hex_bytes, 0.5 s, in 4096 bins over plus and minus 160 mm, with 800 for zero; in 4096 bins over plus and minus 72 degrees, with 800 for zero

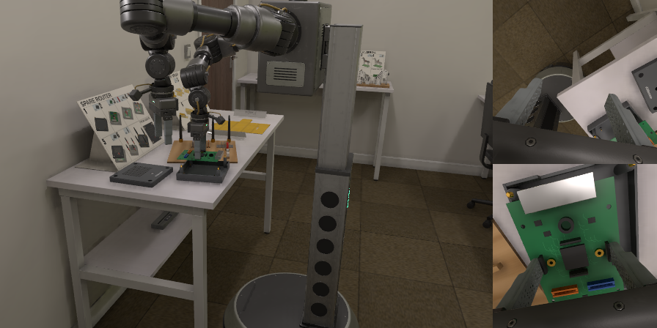R -163 510 1538, 0 100 0, -12 0 -99, 83. L -239 358 1220, -1 100 0, -48 0 88, 80. Base. Camera 596, 1 34 94, 100 -2 0

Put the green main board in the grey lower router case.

8AF87F82B80080080055D800800800800800800461800800800
